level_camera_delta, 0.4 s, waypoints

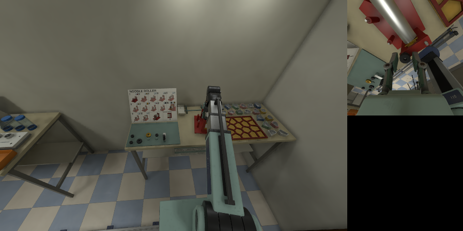R 245 619 621, 0 100 0, 74 0 -67, 35. Base. Camera 791, 0 69 72, 100 0 0

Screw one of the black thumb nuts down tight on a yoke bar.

R500500500500458500500
